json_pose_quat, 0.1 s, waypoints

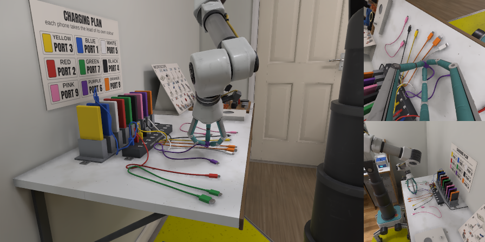R 354 -126 42, 13 -63 -77, -8 76 -64, 10, tips 0 -6 200, 13 6 201, -12 8 201. Base. Camera 214 562 286, 30 -92 -25, -95 -30 -2
{"arm": {"position": [0.354, -0.126, 0.042], "rotation": [0.047, -0.060, 0.938, -0.338], "gripper": 0.010, "thumb": [0.000, -0.006, 0.200], "index": [0.013, 0.006, 0.201], "middle": [-0.012, 0.008, 0.201]}, "base": [0.000, 0.000, 0.000]}

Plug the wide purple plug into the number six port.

{"arm": {"position": [0.365, -0.134, 0.062], "rotation": [0.092, 0.041, 0.960, -0.262], "gripper": 0.000, "index": [0.001, 0.005, 0.198], "middle": [0.001, 0.007, 0.197]}}
